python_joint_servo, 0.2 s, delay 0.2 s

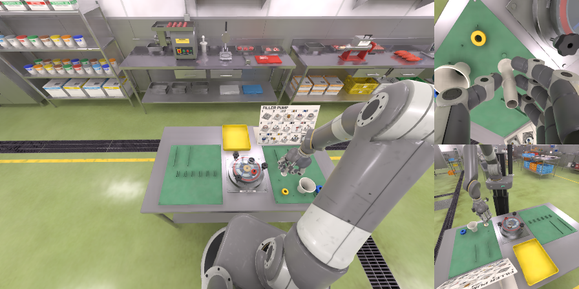R joints 5 30 1 118 -6 36 -81, 534 -24 162, 2 3 -100, 41 91 4, 17, tips 0 -18 175, 30 15 176, 0 22 178, -30 14 176. Torso joints 905. Base. Camera 8 187 910, 55 25 -80, 41 -91 0
arm.servo_j([0.082, 0.520, 0.014, 2.063, -0.110, 0.625, -1.415])
arm.gripper.move(0.017)
arm.move_thumb(0.000, -0.018, 0.175)
arm.move_index(0.030, 0.015, 0.176)
arm.move_middle(0.000, 0.022, 0.178)
arm.move_ring(-0.030, 0.014, 0.176)
torso.move(0.905)
base.move(0.000, 0.000, 0.000)

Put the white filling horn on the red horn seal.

arm.servo_j([0.076, 0.404, 0.037, 2.088, -0.121, 0.720, -1.425])
arm.gripper.move(0.002)
arm.move_thumb(0.000, -0.013, 0.173)
arm.move_middle(0.000, 0.013, 0.176)
